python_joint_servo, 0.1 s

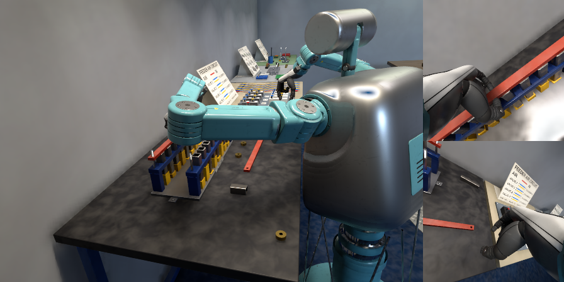R joints 104 46 -67 127 -111 98 -106, 490 -156 163, 0 3 -100, 100 3 0, 28, tips 15 17 124, 15 76 126, 6 44 74. L joints 130 72 -107 114 -111 80 -98, 543 381 125, 5 -15 -99, -80 -59 4, 12, tips 17 -27 107, 18 -64 108, 6 -45 63. Torso joints 199. Base. Camera -343 810 502, 77 -50 -39, -57 -82 -8
right.servo_j([1.821, 0.798, -1.168, 2.211, -1.938, 1.718, -1.855])
right.gripper.move(0.028)
right.move_thumb(0.015, 0.017, 0.124)
right.move_index(0.015, 0.076, 0.126)
right.move_middle(0.006, 0.044, 0.074)
left.servo_j([2.263, 1.258, -1.863, 1.982, -1.946, 1.396, -1.717])
left.gripper.move(0.012)
left.move_thumb(0.017, -0.027, 0.107)
left.move_index(0.018, -0.064, 0.108)
left.move_middle(0.006, -0.045, 0.063)
torso.move(0.199)
base.move(0.000, 0.000, 0.000)

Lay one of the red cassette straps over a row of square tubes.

right.servo_j([1.776, 0.699, -1.203, 2.230, -1.993, 1.661, -1.846])
left.servo_j([2.263, 1.261, -1.863, 1.985, -1.950, 1.393, -1.714])
left.gripper.move(0.021)
left.move_thumb(0.016, -0.021, 0.107)
left.move_index(0.017, -0.073, 0.108)
left.move_middle(0.006, -0.044, 0.067)
